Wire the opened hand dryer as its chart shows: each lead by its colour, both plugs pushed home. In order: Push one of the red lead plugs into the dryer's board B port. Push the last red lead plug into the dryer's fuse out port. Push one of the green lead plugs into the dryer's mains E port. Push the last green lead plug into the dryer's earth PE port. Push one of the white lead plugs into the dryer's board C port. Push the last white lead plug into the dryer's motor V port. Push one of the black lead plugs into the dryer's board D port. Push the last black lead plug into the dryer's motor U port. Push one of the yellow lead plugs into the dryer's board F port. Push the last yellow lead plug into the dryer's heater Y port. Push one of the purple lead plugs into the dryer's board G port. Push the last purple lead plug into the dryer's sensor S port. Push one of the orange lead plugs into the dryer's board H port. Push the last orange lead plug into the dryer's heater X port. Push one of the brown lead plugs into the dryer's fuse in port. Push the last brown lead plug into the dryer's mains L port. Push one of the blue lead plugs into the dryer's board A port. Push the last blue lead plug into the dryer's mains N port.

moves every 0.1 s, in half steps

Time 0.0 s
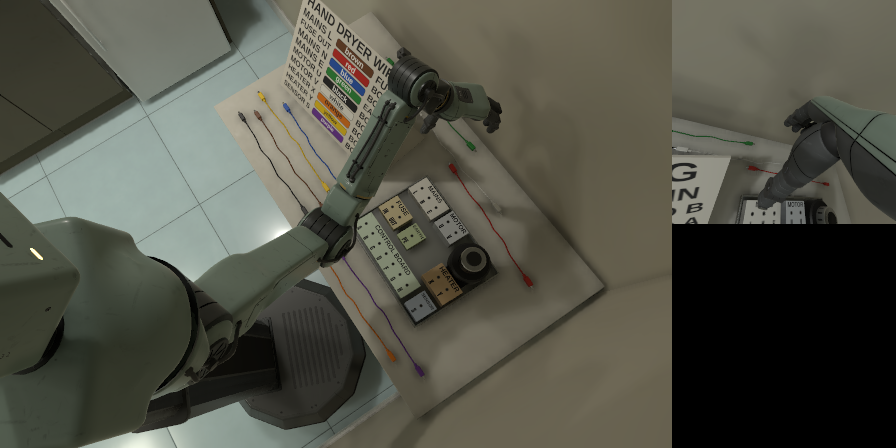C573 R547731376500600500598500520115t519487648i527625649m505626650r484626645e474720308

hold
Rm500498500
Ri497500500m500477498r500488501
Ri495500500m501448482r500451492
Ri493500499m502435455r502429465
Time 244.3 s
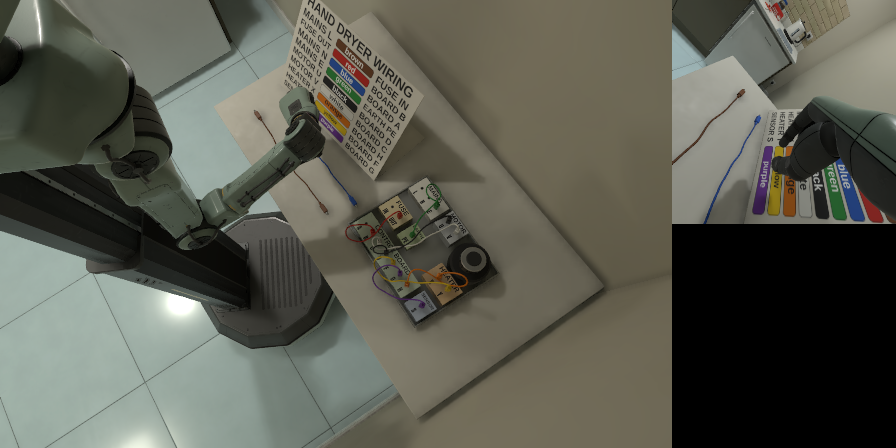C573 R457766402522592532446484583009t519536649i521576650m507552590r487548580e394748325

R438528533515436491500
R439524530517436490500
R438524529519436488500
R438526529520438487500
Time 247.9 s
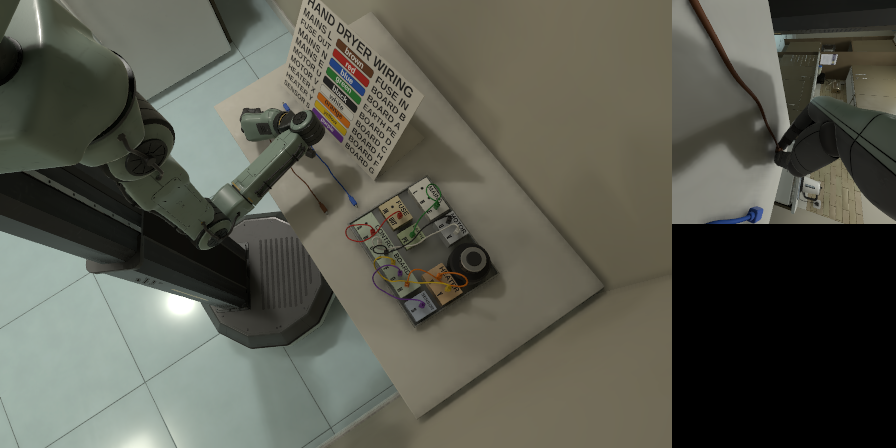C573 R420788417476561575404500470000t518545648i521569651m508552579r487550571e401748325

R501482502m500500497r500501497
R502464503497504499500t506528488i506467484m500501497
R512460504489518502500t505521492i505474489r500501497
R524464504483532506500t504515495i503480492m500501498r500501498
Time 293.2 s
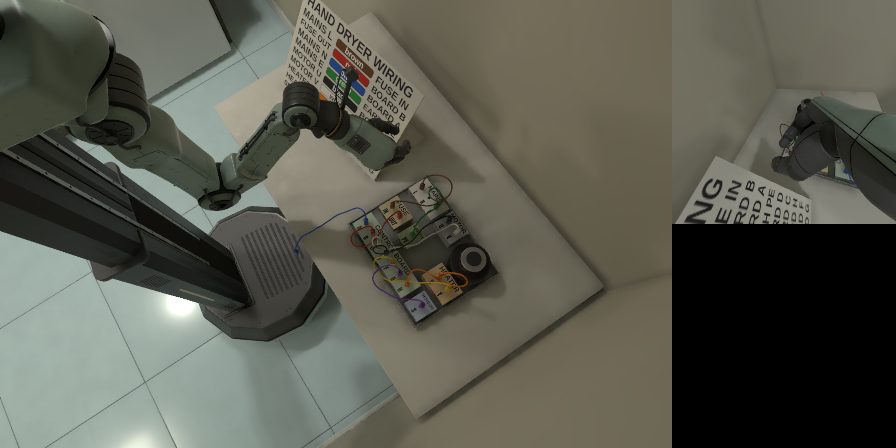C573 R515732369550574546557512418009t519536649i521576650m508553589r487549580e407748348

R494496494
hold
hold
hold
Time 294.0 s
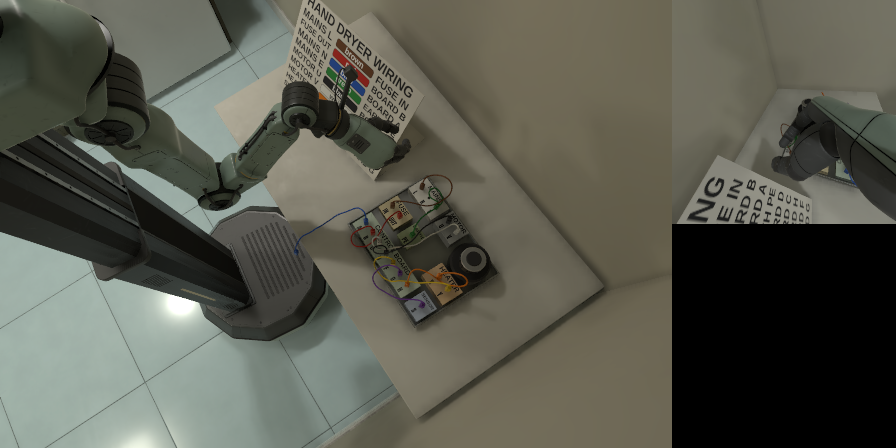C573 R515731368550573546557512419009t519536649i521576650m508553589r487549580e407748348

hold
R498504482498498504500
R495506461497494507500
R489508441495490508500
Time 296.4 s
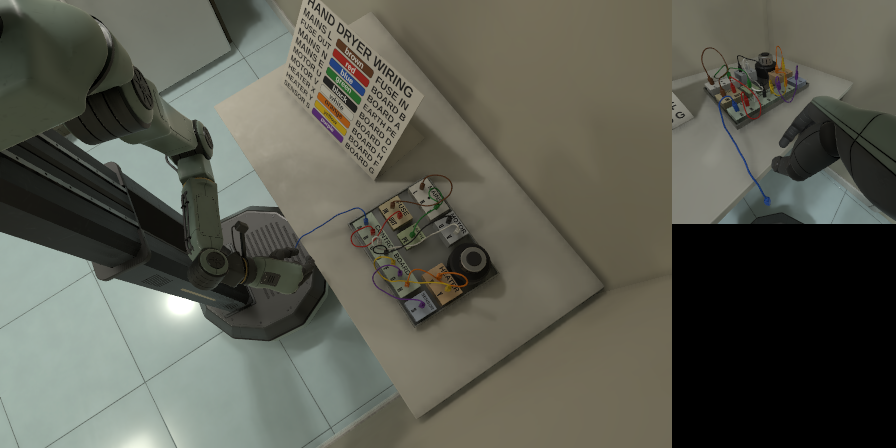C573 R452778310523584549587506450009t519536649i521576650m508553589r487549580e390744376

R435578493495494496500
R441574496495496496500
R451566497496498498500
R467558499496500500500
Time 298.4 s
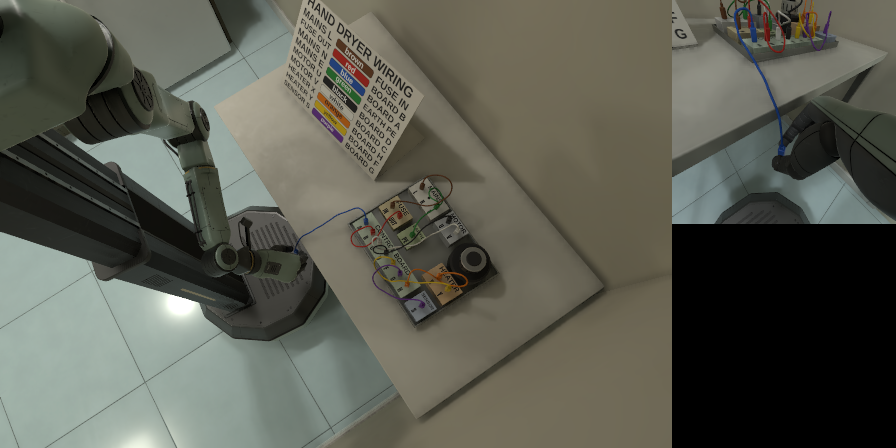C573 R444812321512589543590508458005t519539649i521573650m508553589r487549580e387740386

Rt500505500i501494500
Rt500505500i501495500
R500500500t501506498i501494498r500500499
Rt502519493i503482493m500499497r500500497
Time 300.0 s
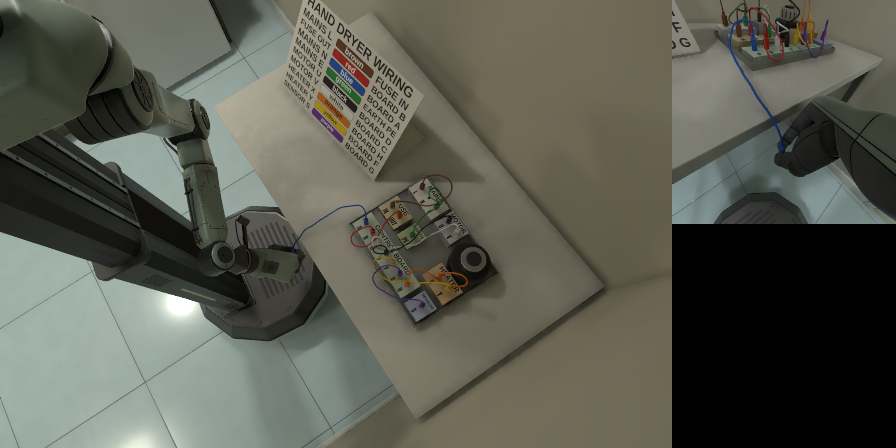C573 R443805320511590541591508459000t518545648i522569650m508553577r487550569e388739387

R483424475484478508500
R499402475486470504500
R523390476490468499500
R545390477492468495500
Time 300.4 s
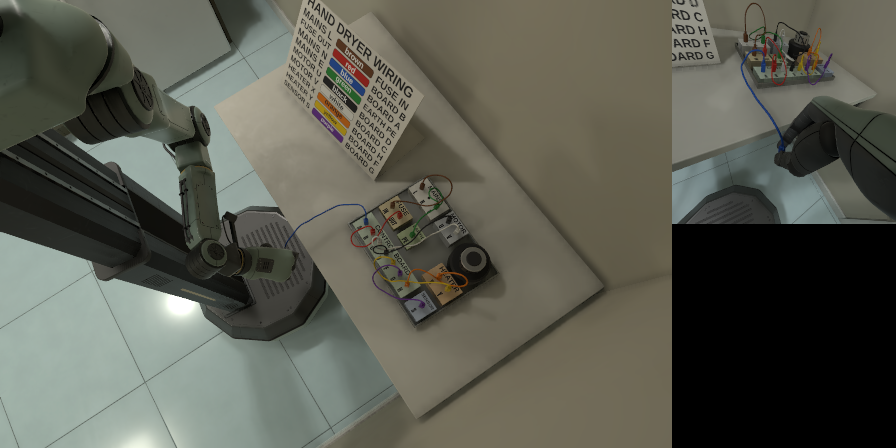C573 R441788315502595532596507474000t518545648i523569650m508554576r487551567e387742381

R563396476494470490500
R572402477497474488500t508532486r500501500
R582406478499476487500
R593410483501476486500
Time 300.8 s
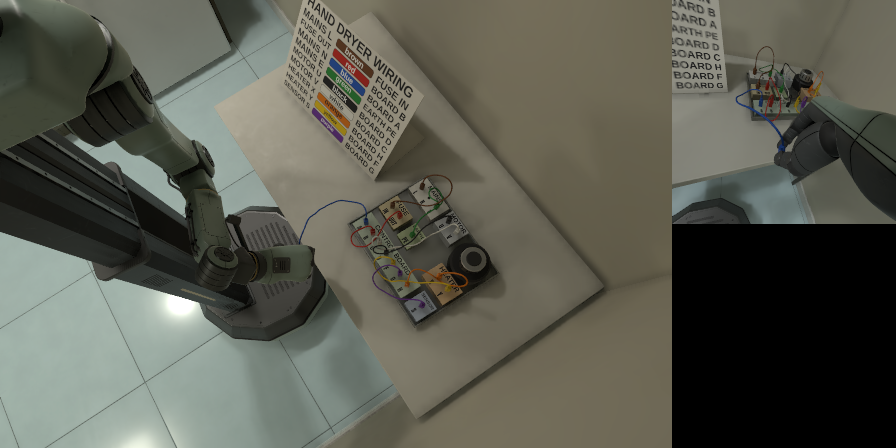C573 R457763309503596527600498496000t519545648i523569650m508554576r487551567e391747359

R601418492502474485500
R606426501503474486500
R608434511504474491500
R610444522505474492500
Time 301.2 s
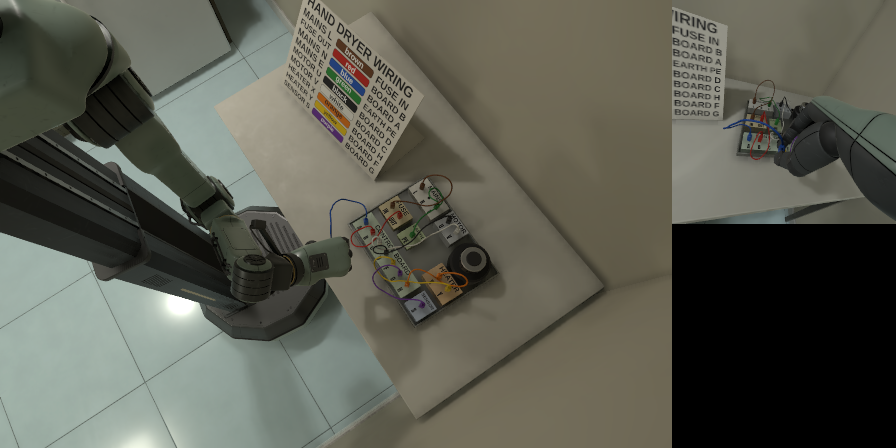C573 R480747309505596528598490516000t519545648i523569650m508554576r487552567e405748337

R611454528506474491500
R610460534507474493500
R608466542507474496500
R607472552506474499500
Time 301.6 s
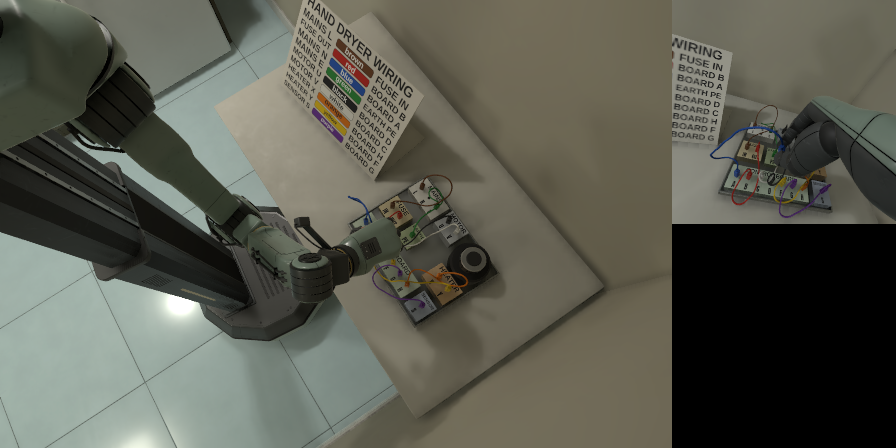C573 R503738316501594533593487535000t519545648i523569650m508554576r487552567e424743325

R610480561506472499500
R612488567506470501500t509532486
R604498570506470506500
R593508567504472507500
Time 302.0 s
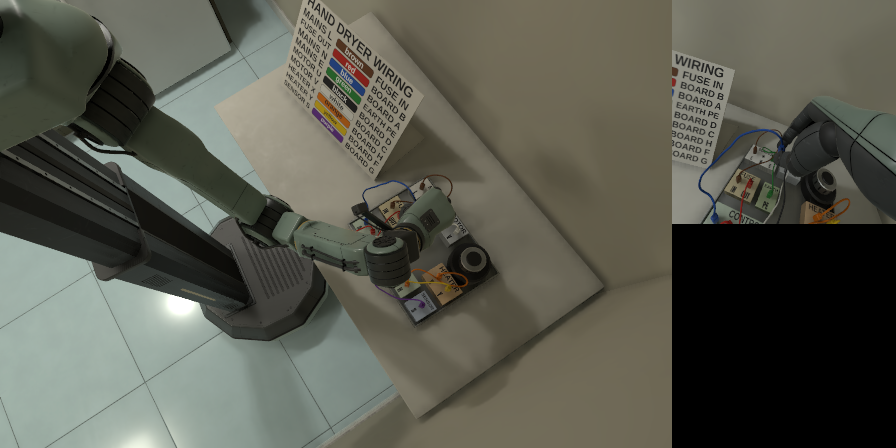C573 R526735330490593536583488555000t519545648i523569650m508554576r487552567e445734322

R580518561502472508500
R561530549502472511500
R547540539502474511500
R535548535502474511500
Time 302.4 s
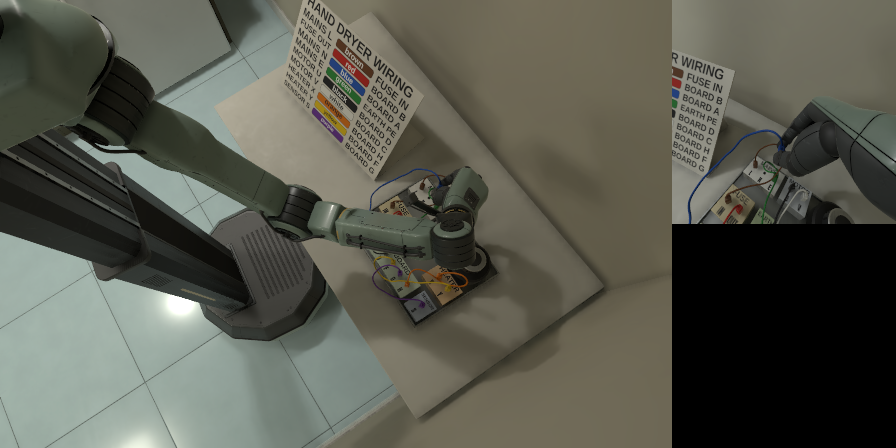C573 R540742340474591533570494571000t520545648i523569650m508554576r487552567e461724323

R519558531502474511500
R505570527501474513500
R493578523503478512500
R487580517504480510500
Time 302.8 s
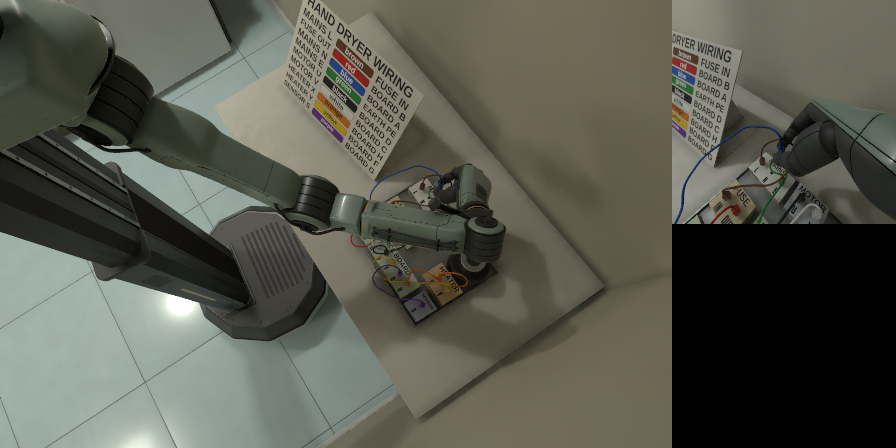C573 R541756346458586529555499584000t520545648i523569650m508554576r487552567e469716325

R486576511501486506500
R488564507499492503500t503533485i505467484
R493552504
R498538501
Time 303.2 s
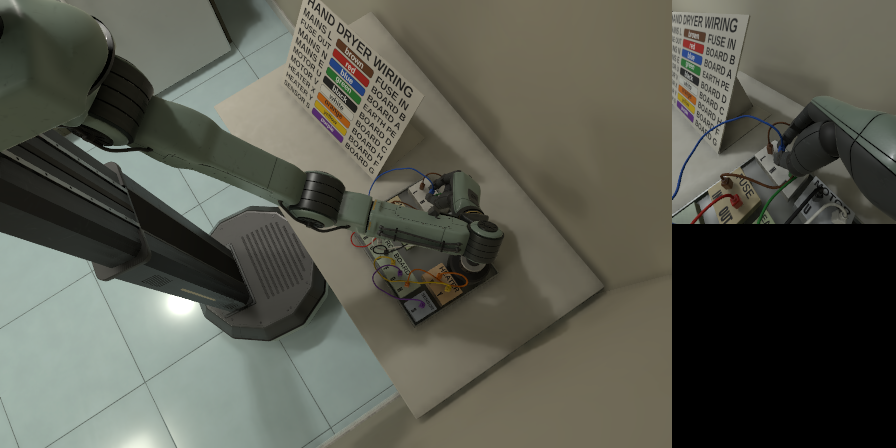C573 R538770348453584526548500588000t519545648i523569650m508554576r487552567e472714326

R500522500
hold
hold
hold
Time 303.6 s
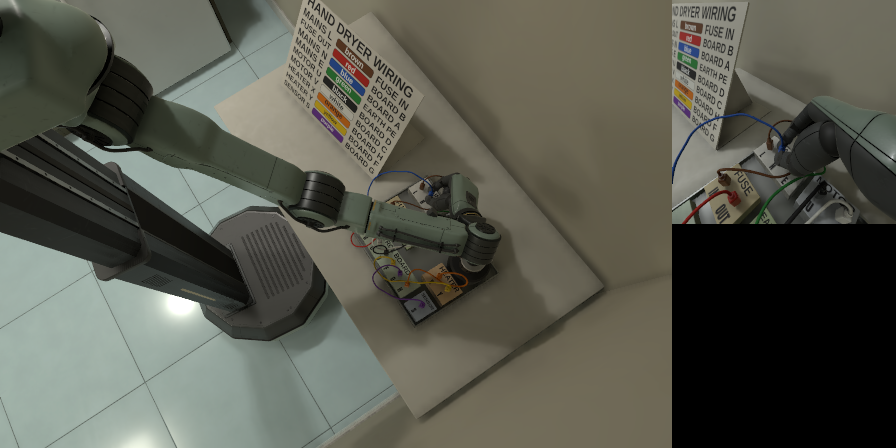C573 R538774348453585526549500587000t518545648i523568650m508554576r487552567e472714326

hold
hold
R500502500498500501500
R500502504497500502500
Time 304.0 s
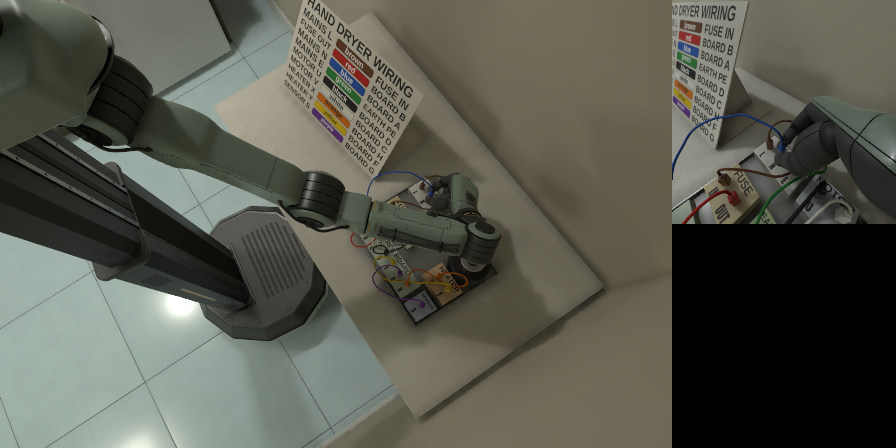C573 R538774348453585525549501587000t518545648i523568650m508554576r487552567e472714326

R500504504497500502500
R502508503
R501510502
R501510502
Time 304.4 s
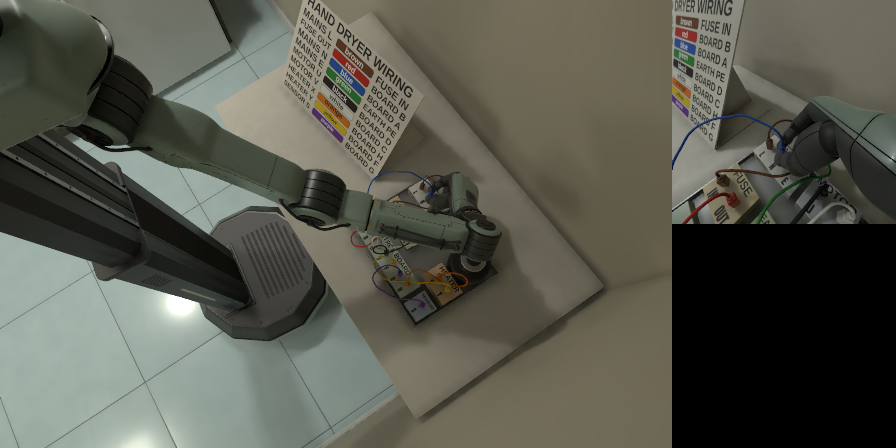C573 R538775348453585524549503587000t518545648i523568650m508554576r487552567e472713327

R501510502
R503510501
R503514501
R501516502
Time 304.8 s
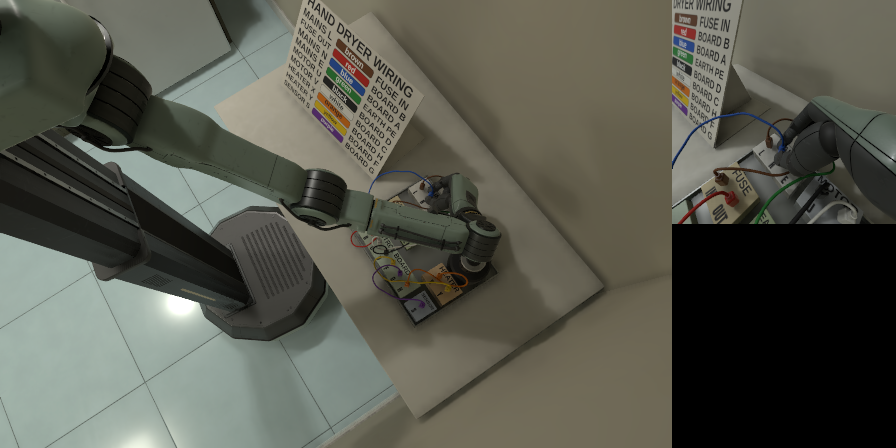C573 R539776348453585524549503587000t519545648i523568650m508554576r487552567e473712327

R500518500
R498520501
R503502501
R501500502
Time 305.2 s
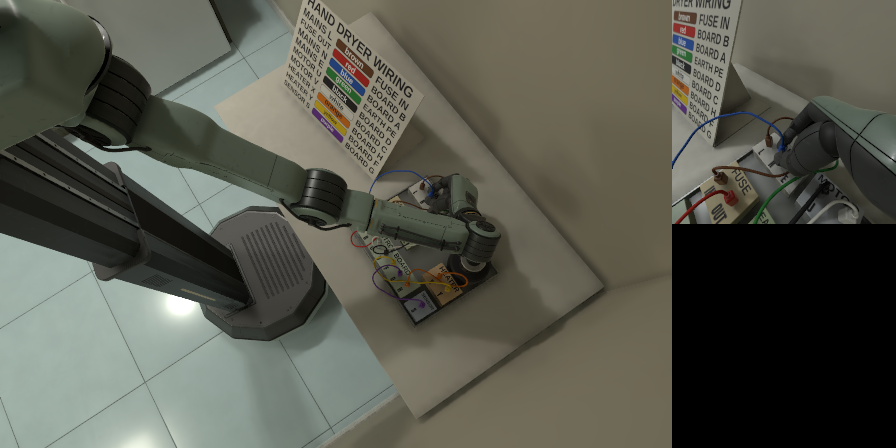C573 R539777348453585524549503587000t519545648i523569650m508554576r487552567e473712327

hold
hold
hold
hold
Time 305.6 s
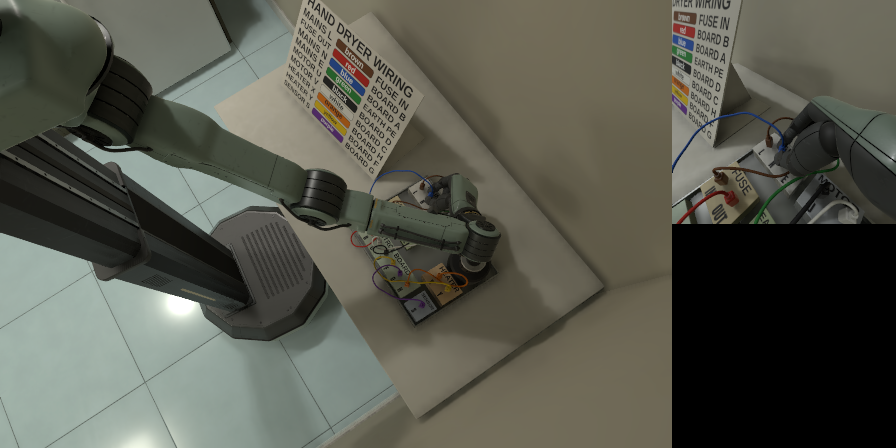C573 R539777348453585524549503587000t518545648i523568650m508554576r487552567e473713327

R501502502
R498502501
R497502502
R497506502
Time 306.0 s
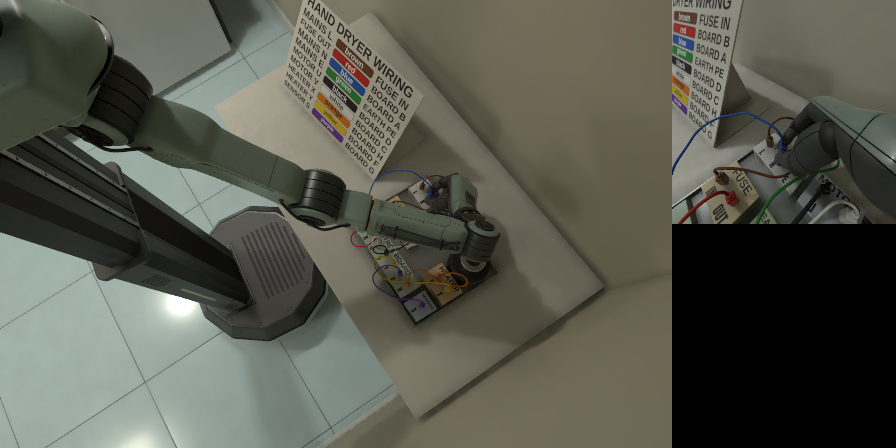C573 R538777348453585524549503587000t518545648i523568650m508554576r487552567e472713327

R498510501
R499512503
R498516504
R498518501
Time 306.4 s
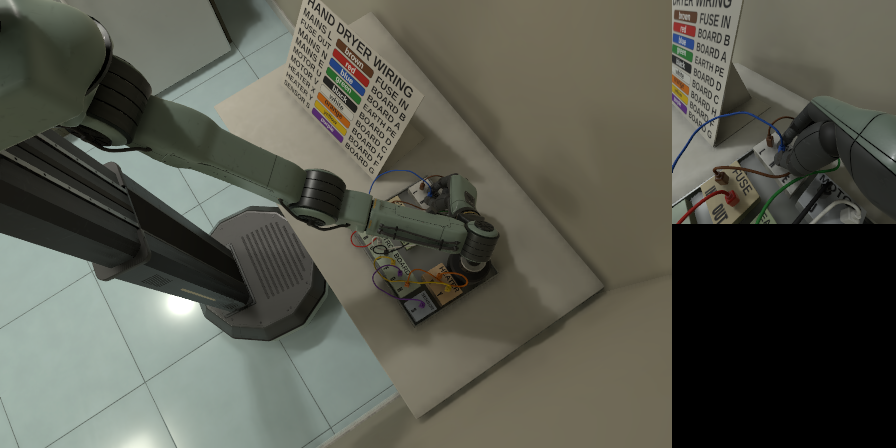C573 R538778348453585524549502587000t518545648i523568650m508554576r487552567e473713327

R498520501
R501520502
R501502502
hold
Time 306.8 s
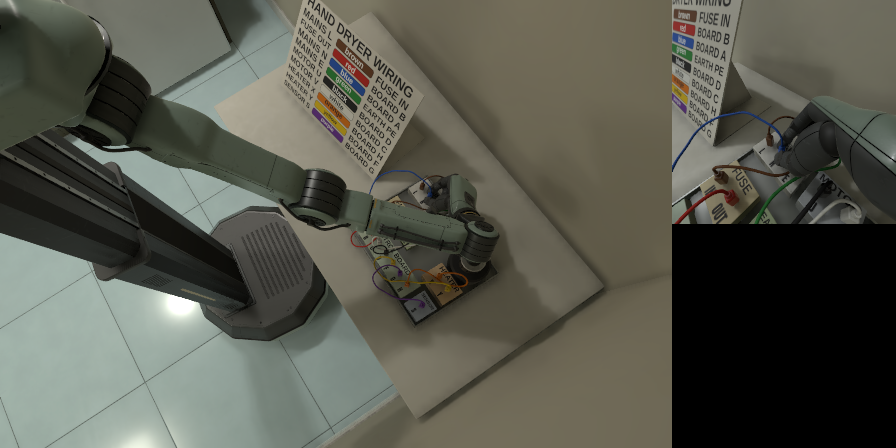C573 R538778348453585524549503587000t518545648i523568650m508554576r487552567e473713327

hold
hold
hold
hold
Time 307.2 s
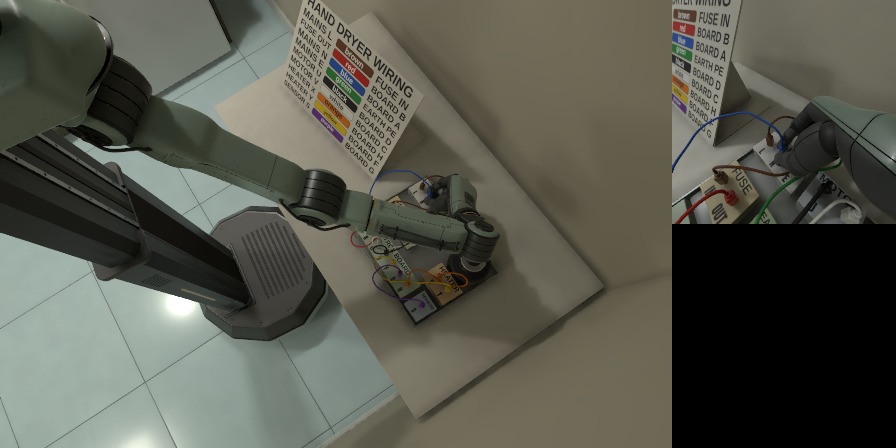C573 R538778348453585524549503587000t518545648i523568650m508554576r487552567e473713327

R503502501500500500500
hold
hold
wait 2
Rt504525490i503475489m500499502r500499502
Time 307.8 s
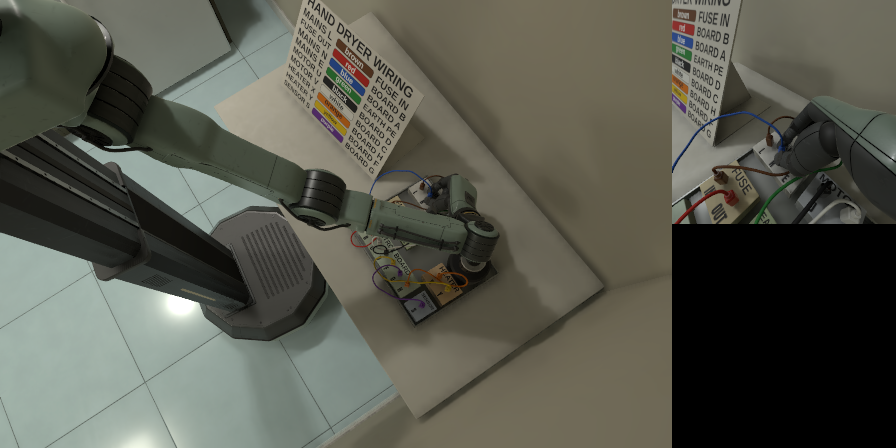C573 R538778348453585524549503587000t518545648i523568650m508554576r487552567e473713327

Rt502507497i500492496m500499508r500497507
Rt501494500i497505499m500499509r500498508
Rt501491501i496508500r500500508
R500500500t501491501i497508501m499500507r500499506
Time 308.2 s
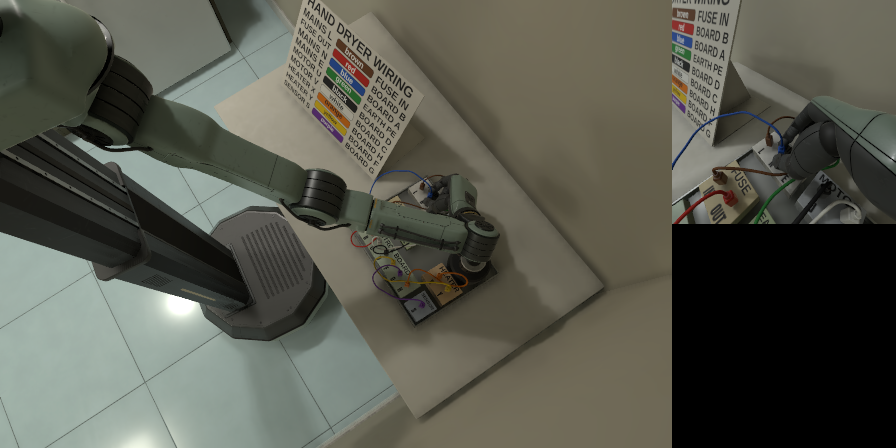C573 R538778349453585523549503587003t520541648i521572649m508553585r487549575e473713327

Rt500493501m499500504r500499504
Rt500495500i500501500m499500504
R500498500t500497500m500500504r500500501
R500482500
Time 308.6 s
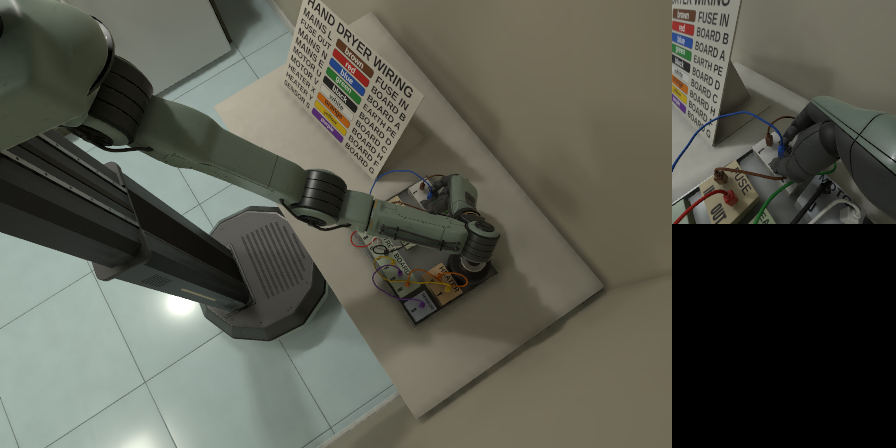C573 R538777348453585524549503587011t520534649i521576650m508552590r487548580e473713327

R501460497m500501503
R507436496t499500500
R512418497
R517400494t499501500m500501500
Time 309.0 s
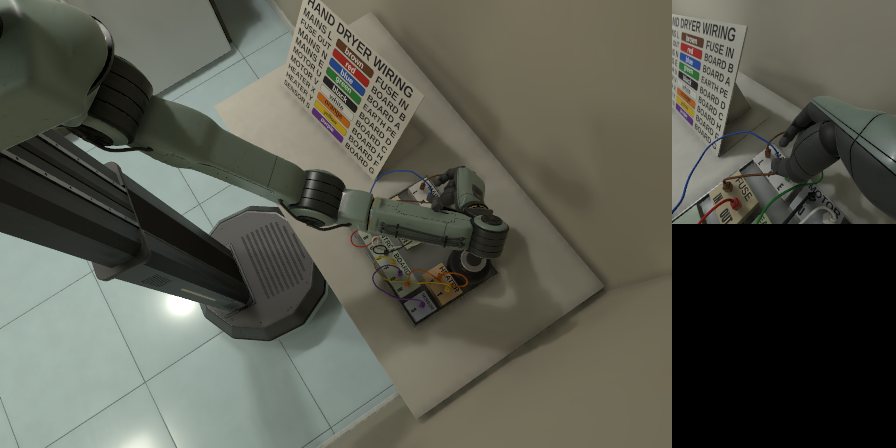C573 R540762348453585524549503587012t519534649i521576650m508553592r487548580e472714327

R519392493499498498500t500502500m500500499
R511416495495498484500m500500498
R501452502492496472500
R496470505489496467500t500501500
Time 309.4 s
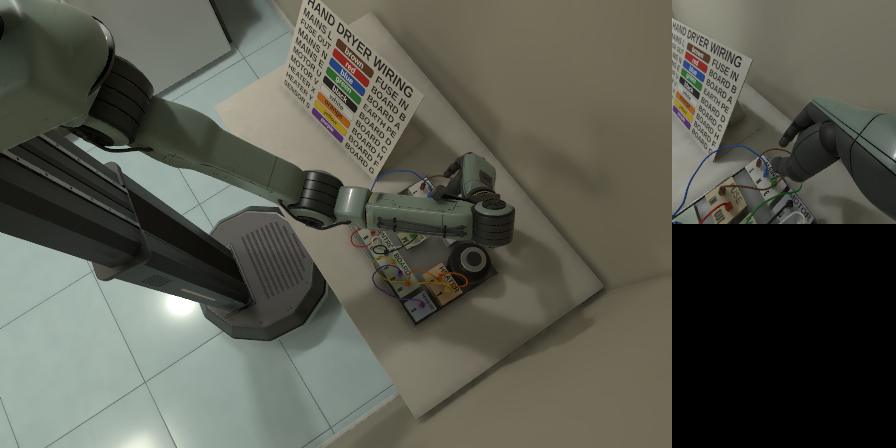C573 R543746347467592519547499588010t519536649i521576650m508553591r487548580e471715327

R493470500489496467500
R485470491491498466500
R481470484491500463500
R473468475491502463500m500499499
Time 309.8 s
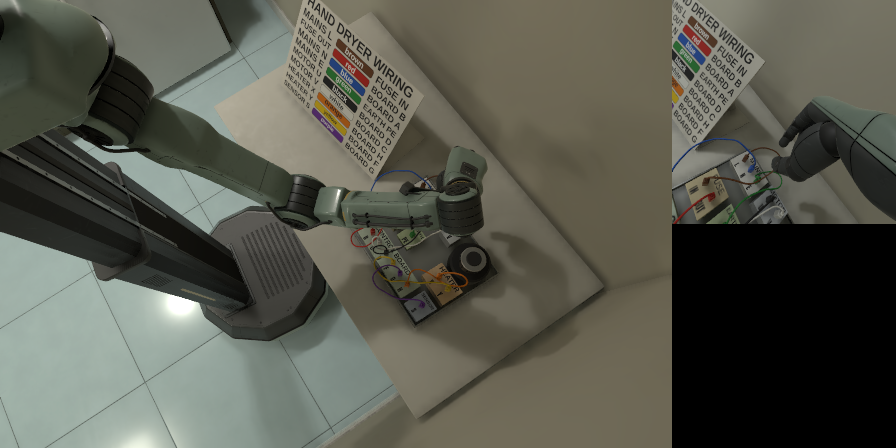C573 R541739344494599510546494588009t519536649i521576650m508553591r487548580e462724329

R465466463490504461500
R461468451490506461500
R462464439490506461500
R465460428489508460500
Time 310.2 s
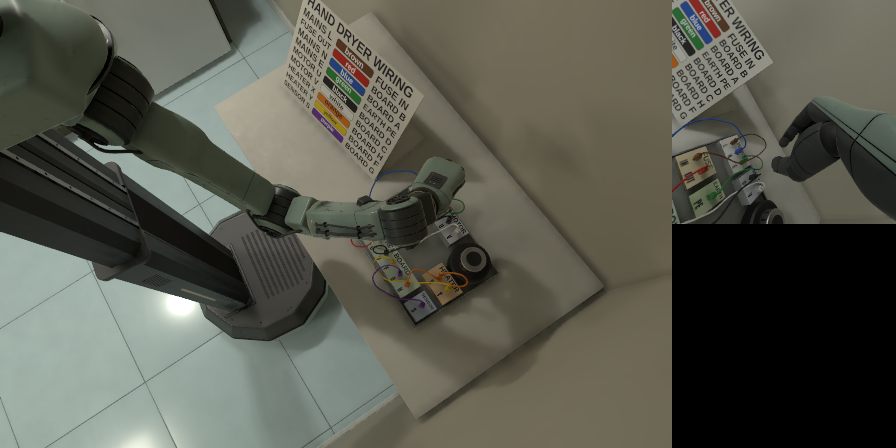C573 R533731332525597502547486587009t519536649i521576650m508552590r487548580e449733327

R472458428490508464500
R480460433489508471500
R488464442490508476500
R492472453491508482500
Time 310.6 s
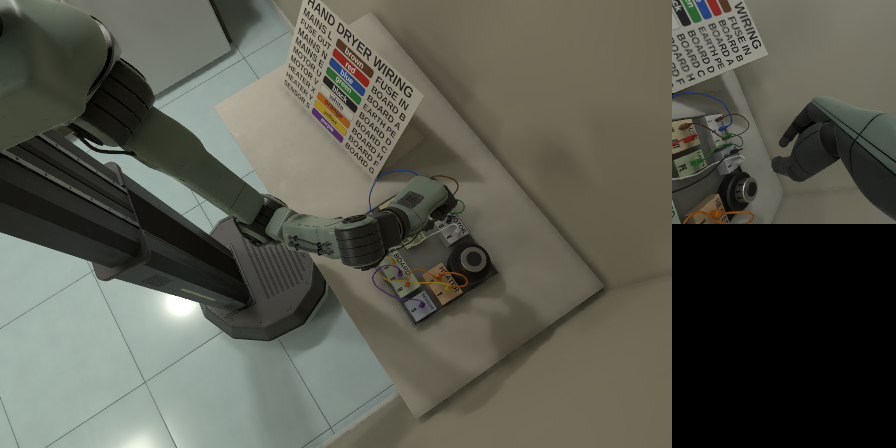C573 R530722318545589493549482585009t519536649i521576650m508552590r487548580e440736323

R494480464493508488500
R495486473494506490500
R497492483
hold
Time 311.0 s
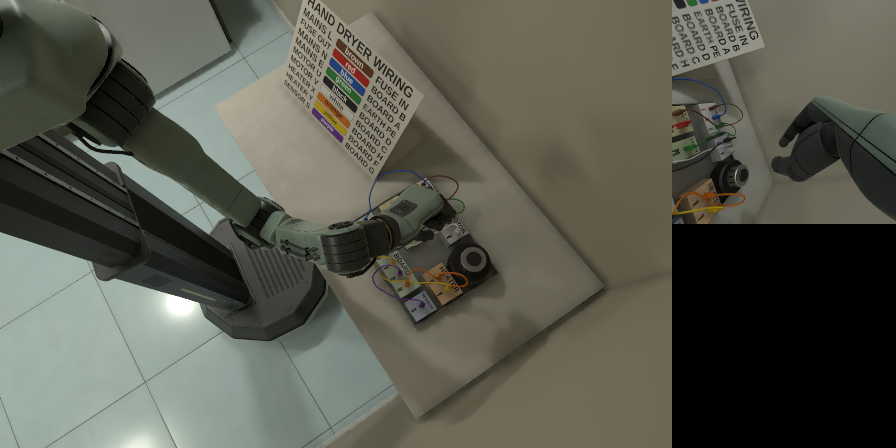C573 R529719313550586488551482584009t519536649i521576650m508552590r487548580e438737321

hold
hold
hold
hold
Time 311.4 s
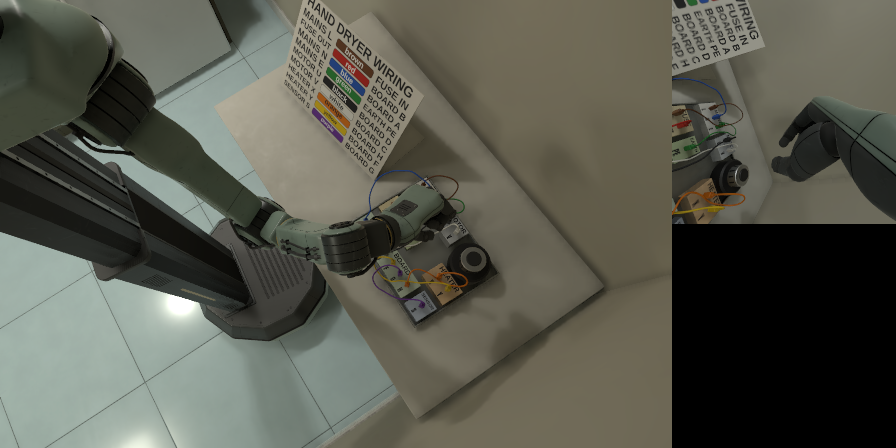C573 R529719313550586488551482584009t519536649i521576650m508552590r487548580e438737321

hold
hold
hold
hold
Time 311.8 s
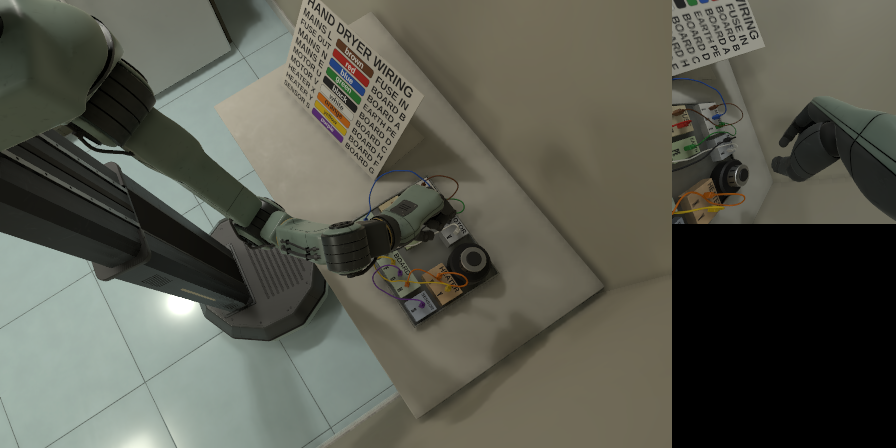C573 R529719313550586488551482584009t519536649i521576650m508552590r487548580e438737321

hold
hold
hold
hold
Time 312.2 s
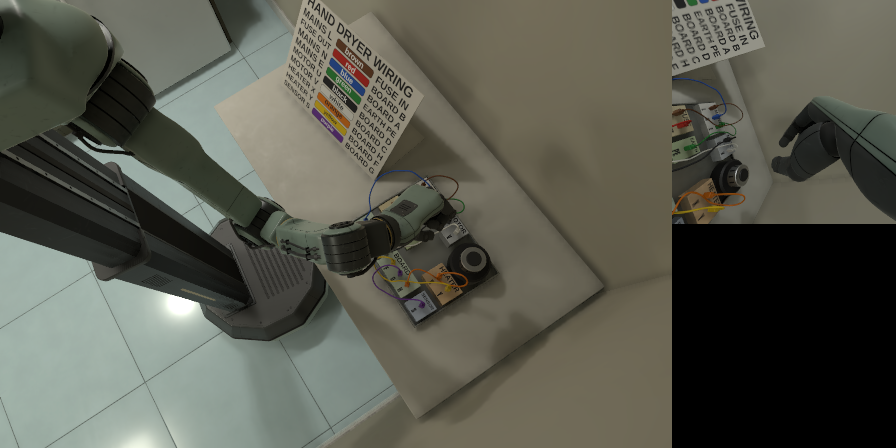C573 R529719313550586488551482584009t519536649i521576650m508552590r487548580e438737321

done
